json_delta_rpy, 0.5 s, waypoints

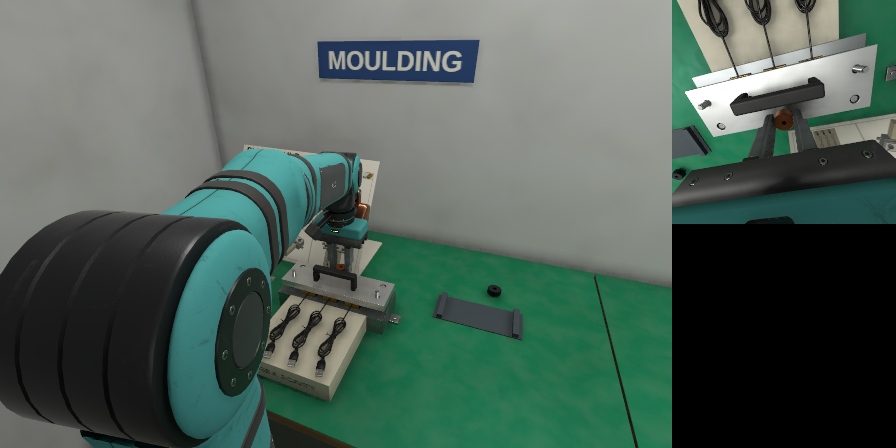R 548 -60 891, 0 0 -100, 33 94 0, 25. Base. Camera -141 -118 1382, 87 8 -48, 8 -100 -3

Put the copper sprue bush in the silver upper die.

{"arm": {"position": {"x": 0.1, "y": 0.0, "z": -3.6}, "rotation": {"roll": 0.0, "pitch": -0.2, "yaw": 0.0}, "grip": 0.00}}
